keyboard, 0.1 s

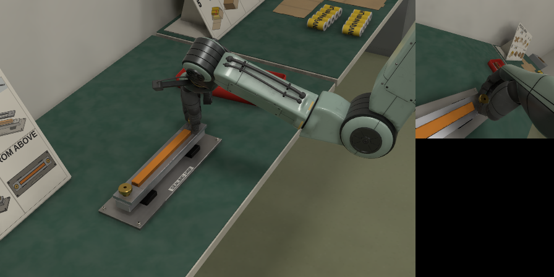R -62 815 1140, 0 100 0, -12 0 99, 19, tips 19 36 148, 31 74 150, 8 74 149, -14 51 68. Camera 1737, -2 61 79, 100 4 0

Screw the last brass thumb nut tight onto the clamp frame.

> x1 thumb -3 -11 3 index 1 6 1 middle 0 4 1
